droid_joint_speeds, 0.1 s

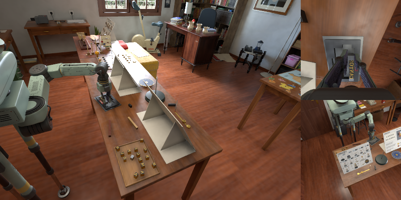R joints -92 100 80 115 -103 -95 52, 587 240 53, 0 0 -100, -97 -24 0, 17. Torso joints 553. Base. Camera 457 -680 746, 37 71 -60, 90 -42 6

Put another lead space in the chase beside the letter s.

[0.00, -0.02, 0.02, 0.01, 0.03, 0.02, -0.01, 0.89, 0.000, 0.000, 0.000, 0.00]
